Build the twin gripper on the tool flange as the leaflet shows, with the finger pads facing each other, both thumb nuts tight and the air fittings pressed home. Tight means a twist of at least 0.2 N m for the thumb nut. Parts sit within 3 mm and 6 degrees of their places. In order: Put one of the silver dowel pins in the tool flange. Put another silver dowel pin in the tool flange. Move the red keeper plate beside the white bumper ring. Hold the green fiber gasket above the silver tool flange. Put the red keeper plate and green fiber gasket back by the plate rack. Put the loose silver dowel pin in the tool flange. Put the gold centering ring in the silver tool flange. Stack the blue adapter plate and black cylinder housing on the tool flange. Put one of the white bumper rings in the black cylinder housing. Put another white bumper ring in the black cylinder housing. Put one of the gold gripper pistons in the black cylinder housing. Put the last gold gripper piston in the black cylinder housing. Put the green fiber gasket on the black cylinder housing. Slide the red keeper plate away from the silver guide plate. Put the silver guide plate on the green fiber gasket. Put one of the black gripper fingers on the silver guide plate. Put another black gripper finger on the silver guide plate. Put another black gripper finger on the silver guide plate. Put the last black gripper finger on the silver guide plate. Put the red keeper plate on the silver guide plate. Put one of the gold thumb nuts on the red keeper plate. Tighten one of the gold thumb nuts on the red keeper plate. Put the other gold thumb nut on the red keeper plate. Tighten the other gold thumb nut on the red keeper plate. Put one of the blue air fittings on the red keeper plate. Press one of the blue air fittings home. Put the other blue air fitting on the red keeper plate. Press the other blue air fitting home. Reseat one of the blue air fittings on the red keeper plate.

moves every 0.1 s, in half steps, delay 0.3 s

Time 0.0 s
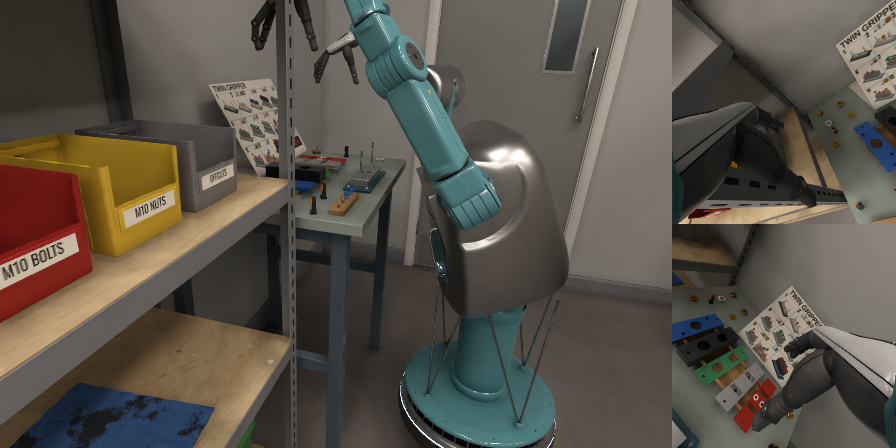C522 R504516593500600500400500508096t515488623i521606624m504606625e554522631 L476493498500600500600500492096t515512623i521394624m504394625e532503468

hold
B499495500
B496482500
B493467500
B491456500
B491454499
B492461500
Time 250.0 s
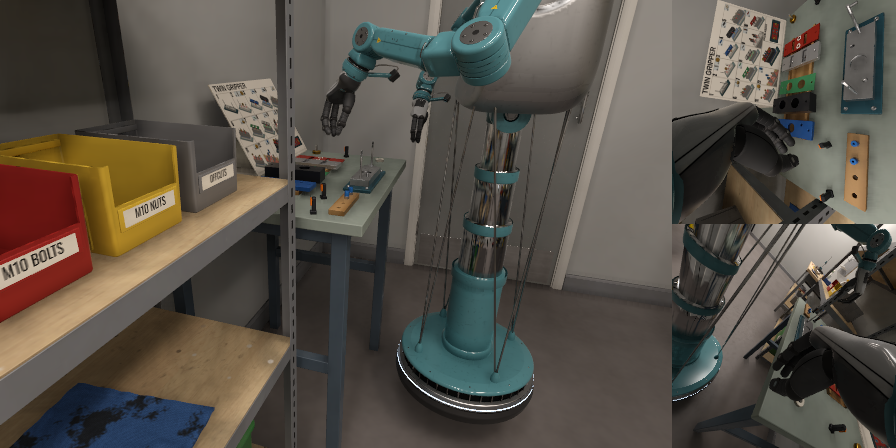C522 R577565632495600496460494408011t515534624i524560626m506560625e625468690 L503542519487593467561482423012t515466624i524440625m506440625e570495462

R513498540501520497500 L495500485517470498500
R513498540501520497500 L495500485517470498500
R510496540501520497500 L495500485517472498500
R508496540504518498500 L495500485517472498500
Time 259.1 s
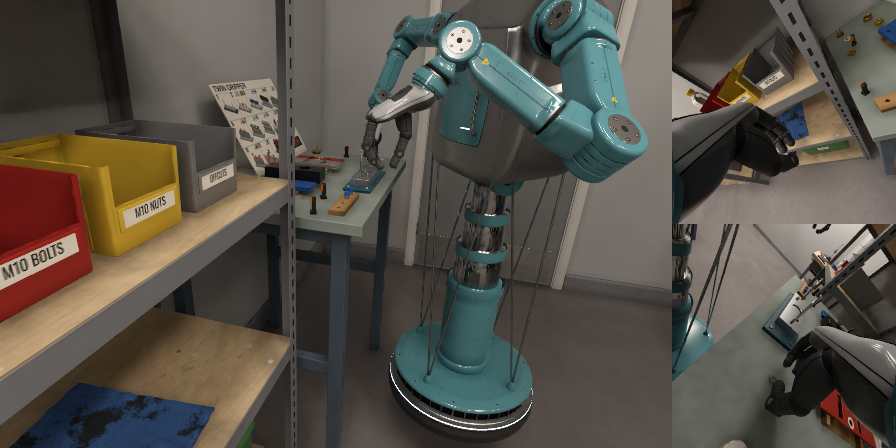C522 R535582609500600500465500406015t517524606i518564607m506543574e568478669 L527542442500600502599500517012t515466624i524440625m506440625e610529422

R501508502499500498500t500501500i500498500
R501516502t500505499i500496499m500500498
R501518502t500499500i500499500m500500501
R501516502t500501501i500501501m500500501
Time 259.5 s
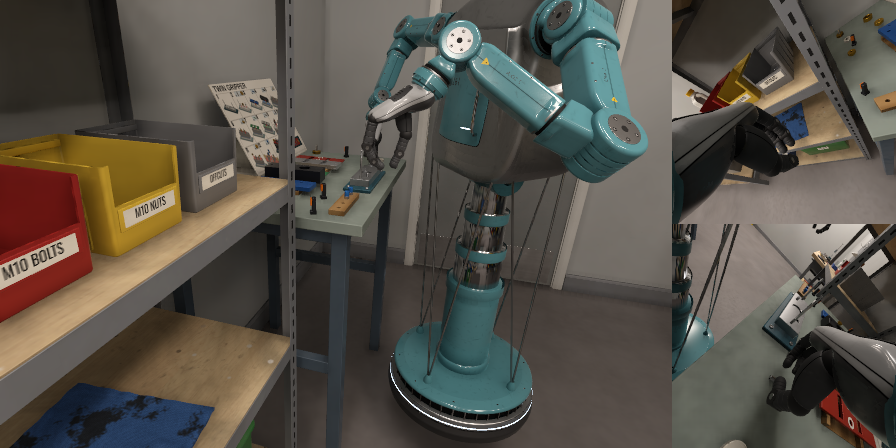C522 R535582609500600500465500406008t518530606i518562607m506543574e568478669 L527542442500600502599500517012t515466624i524440625m506440625e611529422

R500512500t500499501
R500510500
R501508502i500501500
R500504500
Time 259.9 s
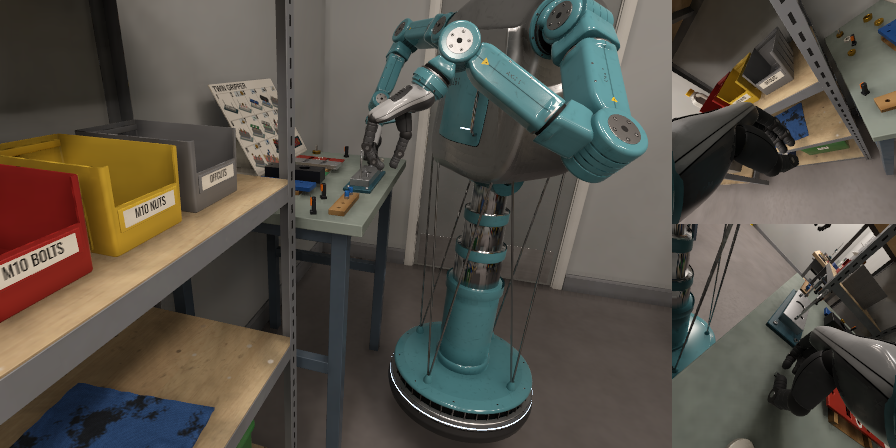C522 R536585610500600500465500406007t518531606i518561607m506543574e567481669 L527542442500600502599500517012t515466624i524440625m506440625e610529422

R500502500
hold
hold
hold
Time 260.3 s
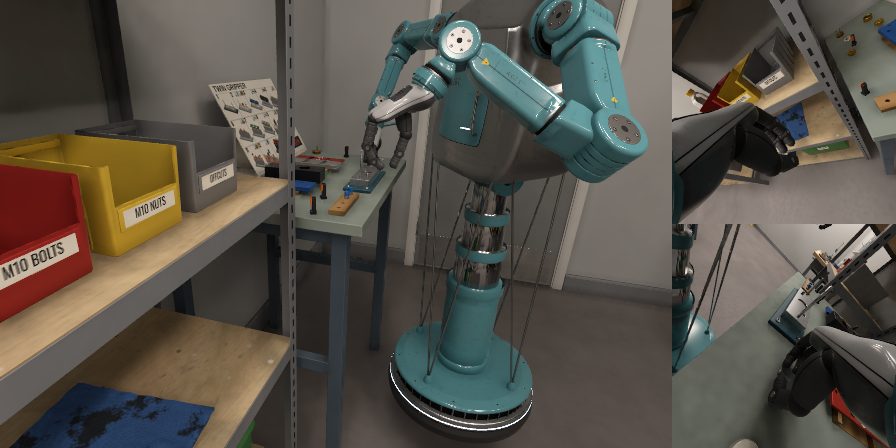C522 R536587610500600500465500406007t518531606i518563608m506544574e567482669 L527542442500600502599500517012t515466624i524440625m506440625e610529422

R500502500
R500506500
hold
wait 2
R502502499
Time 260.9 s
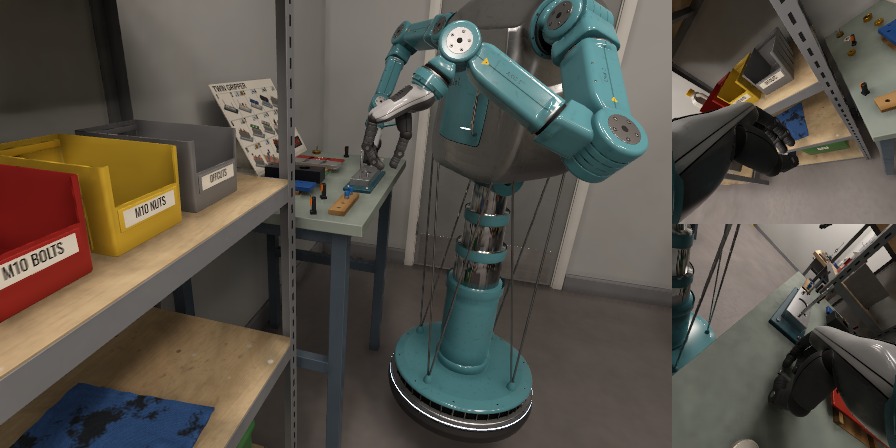C522 R536588610500600500465500406007t518531606i518563608m506544574e566483669 L527542442500600502599500517012t515466624i524440625m506440625e611529422

R502504499
hold
hold
Rt500503500i500498500
Rt500505500i500495500
